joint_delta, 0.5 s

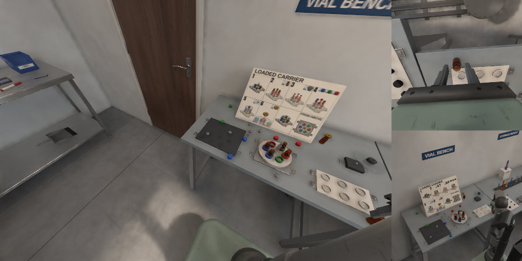R joints 19 17 -25 109 9 56 -49, 386 -298 53, 0 0 -100, 0 100 0, 40. Torso joints 405. Base. Camera 2 191 557, 60 35 -72, 50 -86 0

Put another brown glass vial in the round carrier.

R485520480515522471482500 B500500500
